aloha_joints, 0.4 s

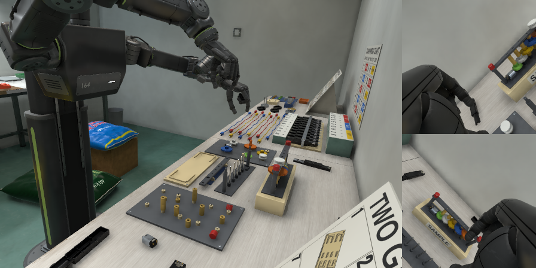R joints 121 17 -110 89 -95 64 -111, 581 0 273, 0 0 -100, 99 11 0, 20, tips 13 16 104, 13 62 105, 5 36 62, -8 34 55, -18 33 50. L joints 68 54 -68 116 34 -64 57, 586 176 172, 33 -5 -94, -93 15 -33, 21, tips 13 -15 105, 13 -62 105, 6 -36 62, -8 -34 55, -18 -33 49. Torso joints 655. Base. Camera 829 -677 377, -39 86 -33, 90 43 6
[1.181, 0.937, -1.187, 2.020, 0.598, -1.112, 1.001, 0.27, 0.013, -0.015, 0.105, 0.013, -0.062, 0.105, 0.006, -0.036, 0.062, -0.008, -0.034, 0.055, -0.018, -0.033, 0.049, 2.107, 0.299, -1.925, 1.557, -1.661, 1.123, -1.935, 0.25, 0.013, 0.016, 0.104, 0.013, 0.062, 0.105, 0.005, 0.036, 0.062, -0.008, 0.034, 0.055, -0.018, 0.033, 0.050, 0.655, 0.000, 0.000, 0.000]

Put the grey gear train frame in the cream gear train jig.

[1.104, 0.706, -1.214, 1.845, 0.227, -1.036, 1.150, 0.28, 0.013, -0.015, 0.104, 0.012, -0.063, 0.105, 0.005, -0.036, 0.062, -0.008, -0.034, 0.056, -0.018, -0.033, 0.050, 2.011, 0.518, -1.968, 1.650, -1.760, 0.986, -2.102, 0.28, 0.012, 0.014, 0.105, 0.013, 0.063, 0.105, 0.005, 0.036, 0.063, -0.008, 0.034, 0.056, -0.018, 0.033, 0.049, 0.654, 0.000, 0.000, 0.000]
